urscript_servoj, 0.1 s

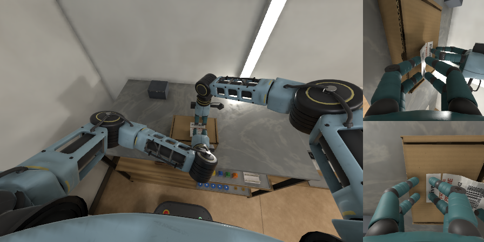R joints 93 11 -113 70 100 -69 -125, 534 -36 96, 3 1 -100, -100 -3 -3, 18, tips 19 -16 132, 19 18 132, -19 18 132, -19 -15 131. L joints 64 11 -102 114 9 -103 -75, 425 -33 119, 80 2 -60, 60 2 80, 5, tips 19 10 130, 19 -11 131, -19 -9 130, -19 10 131. Torso joints 683. Base. Head 7 53. Camera 127 8 615, 60 7 -80, 12 -99 0
servoj([1.6275, 0.1870, -1.9774, 1.2173, 1.7489, -1.2002, -2.1781]) # right
rq_move(214) # right
set_thumb([0.019, -0.016, 0.132]) # right
set_index([0.019, 0.018, 0.132]) # right
set_middle([-0.019, 0.018, 0.132]) # right
set_ring([-0.019, -0.015, 0.131]) # right
servoj([1.1214, 0.1859, -1.7793, 1.9960, 0.1628, -1.7895, -1.3152]) # left
rq_move(243) # left
set_thumb([0.019, 0.010, 0.130]) # left
set_index([0.019, -0.011, 0.131]) # left
set_middle([-0.019, -0.009, 0.130]) # left
set_ring([-0.019, 0.010, 0.131]) # left
set_torso([0.683])
set_base([0.000, 0.000, 0.0000])
set_head([0.1200, 0.9201])

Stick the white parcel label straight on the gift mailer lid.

servoj([1.6197, 0.1855, -1.9830, 1.2122, 1.7409, -1.1891, -2.1787]) # right
rq_move(219) # right
set_index([0.019, 0.016, 0.132]) # right
set_middle([-0.019, 0.015, 0.132]) # right
servoj([1.1484, 0.2898, -1.6746, 2.1601, 0.3103, -1.8420, -1.3742]) # left
rq_move(252) # left
set_index([0.019, -0.007, 0.129]) # left
set_middle([-0.019, -0.008, 0.129]) # left
set_ring([-0.019, 0.009, 0.131]) # left
set_base([0.000, 0.000, -0.0001])
set_head([0.1218, 0.9198])
